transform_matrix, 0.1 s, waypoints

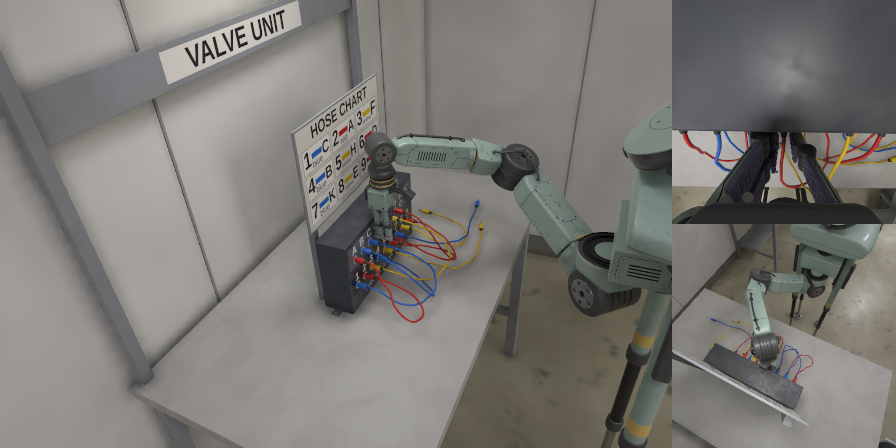R 758 -9 173, 0 -1 -100, 0 -100 1, 13. Base. Camera 267 990 934, 46 -70 -54, -87 -48 -11
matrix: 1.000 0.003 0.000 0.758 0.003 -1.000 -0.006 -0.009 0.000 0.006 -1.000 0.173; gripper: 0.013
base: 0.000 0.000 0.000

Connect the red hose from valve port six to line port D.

matrix: 1.000 -0.006 0.014 0.765 -0.007 -1.000 0.005 -0.009 0.014 -0.005 -1.000 0.174; gripper: 0.000
